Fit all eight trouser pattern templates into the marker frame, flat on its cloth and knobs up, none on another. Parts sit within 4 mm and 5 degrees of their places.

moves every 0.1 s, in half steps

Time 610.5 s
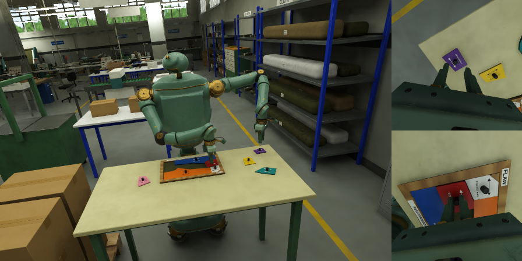C523 R507687558502600501514501401013e435641566 L592673588501600500447500416037e603578647

R500502502
R498504502
R498504500
R500504500
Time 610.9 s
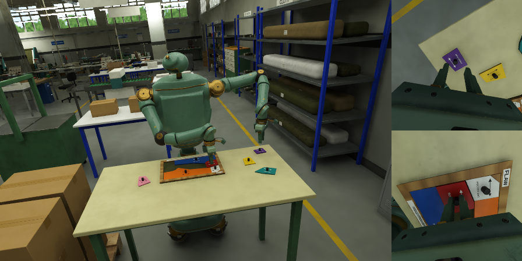C523 R507688558503600501515500401013e435641567 L592673588501600500447500416037e603578647

R502504500
hold
hold
R500500502
R500502502
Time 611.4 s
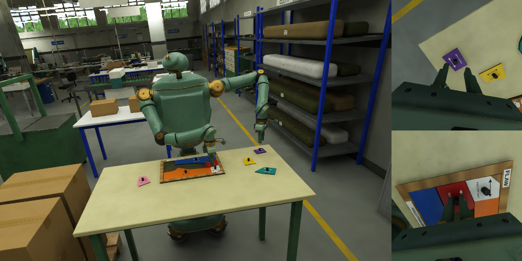C523 R508689558502600501515500401013e435642567 L592673588501600500446500416037e603578647

hold
hold
R500500500500500500518
hold
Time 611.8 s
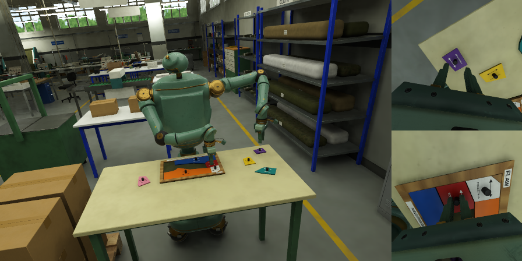C523 R508689558502600501515500401029e435642567 L592673588501600500447500416037e603578647

hold
hold
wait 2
R500490500
R500480502
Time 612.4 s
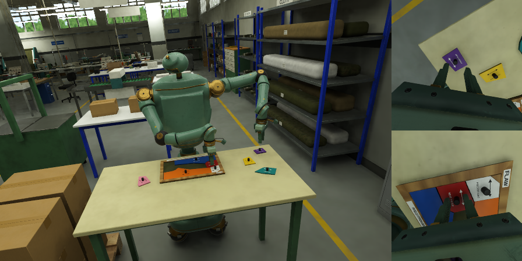C523 R508688558502600501515500401031e435641567 L592673588501600500447500416037e603578647

R500466502
R500456500
R496462499
R489476498500502500500
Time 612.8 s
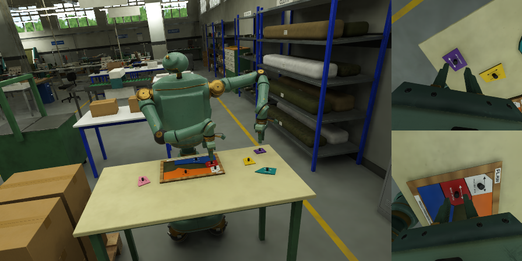C523 R507680558503600501515500401031e435638564 L592673588501600500447500416037e603578647

R477488494500506500500
R466494492502508500500
R457498485502510500500e460508491
R446500481500514502500
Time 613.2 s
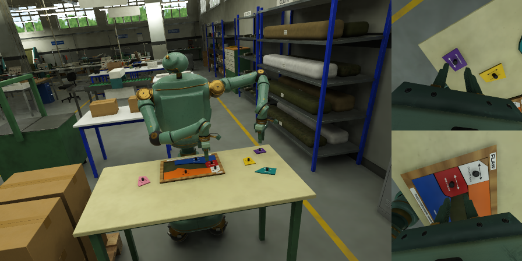C523 R499679555503600501508501400031e429638561 L592673588501600500447500416037e603578647

R434500481500518502500
R426500481500520500500
R418500474500522500500e421502489
R410498471500526502503e416500494
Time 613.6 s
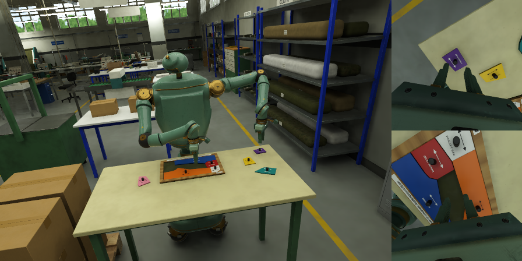C523 R482679550503600500492500400032e413639558 L592673588500600500447500416037e603578647

R403500470502526502500e410498497
R399502469502526502500e405496504
R397502467500528502500e406494510 L500502500
R399502467500528502500e409490516 L500508502
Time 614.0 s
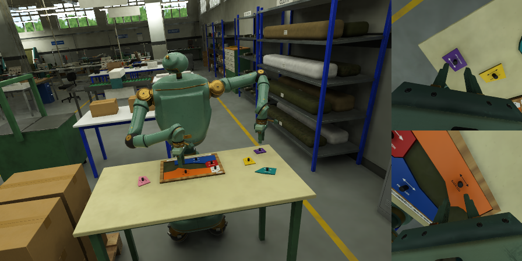C523 R460679543503600500471501404034e392638559 L592673588501600500447500416037e603578647

R401502469500526500500e414488521 L498516502
R399502467500526500500e417486527 L496520503500500500497
R399500469500528502500e422484528 L497526505
R402498472500526502500e428482529 L497528505
